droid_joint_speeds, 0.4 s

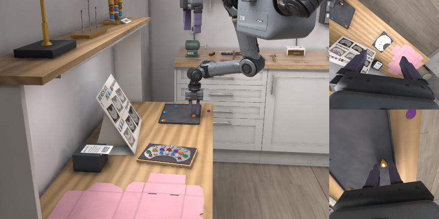R joints -20 -8 62 98 -62 -74 -65, 132 -476 36, 0 1 -100, -90 44 0, 28. L joints 135 3 -100 113 -63 37 -155, 316 -56 539, 0 0 -100, 0 100 0, 94. Torso joints 616. Base. Camera 856 1317 709, -28 -90 -32, -95 30 -1

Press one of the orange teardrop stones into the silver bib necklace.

[-0.04, 0.05, -0.10, -0.05, 0.10, 0.05, -0.02, 0.70, 0.00, 0.00, 0.00, 0.00, 0.00, 0.00, 0.00, 0.00, 0.000, 0.000, 0.000, 0.000]
